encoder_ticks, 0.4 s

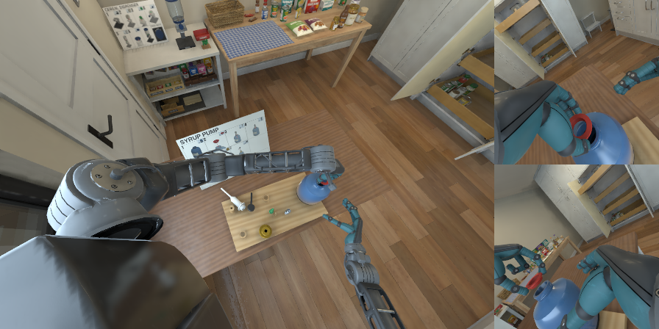R joints 51 40 -95 80 -115 -21 -102, 570 -52 984, 6 96 -27, 100 -6 0, 96, tips 15 -12 123, 21 106 124, 4 106 125, -13 107 122. L joints 35 16 -40 89 21 -74 27, 604 64 1028, -5 -3 -100, -97 23 4, 43, tips 16 -17 124, 24 -75 125, 6 -75 125, -10 -41 59. Torso joints 605. Base. Camera 196 51 1669, 25 36 -90, 82 -58 0
2626,2507,972,2955,735,1814,890,96,15,-12,123,21,106,124,4,106,125,-13,107,122,2443,2228,1593,3066,2283,1201,2356,43,16,-17,124,24,-75,125,6,-75,125,-10,-41,59,605,0,0,2048

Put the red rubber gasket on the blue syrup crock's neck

2626,2507,972,2956,735,1814,890,96,15,-12,123,21,106,124,4,106,125,-13,107,122,2437,2230,1591,3069,2277,1208,2358,28,15,-23,123,23,-73,125,6,-73,124,-10,-41,59,605,0,0,2048
